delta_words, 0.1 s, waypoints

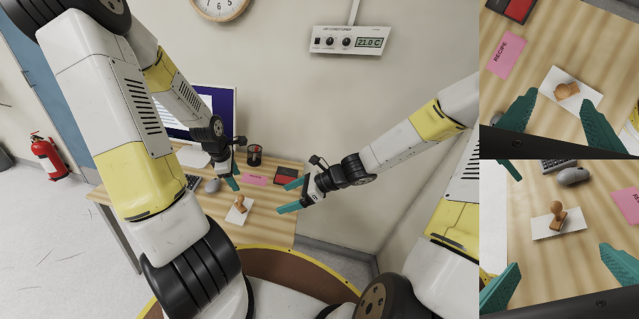R 161 536 519, -66 71 26, 37 0 93, 110. L -14 497 574, 30 93 23, -3 25 -97, 60. Camera 674, 0 58 82, 100 0 0

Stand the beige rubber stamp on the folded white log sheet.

done
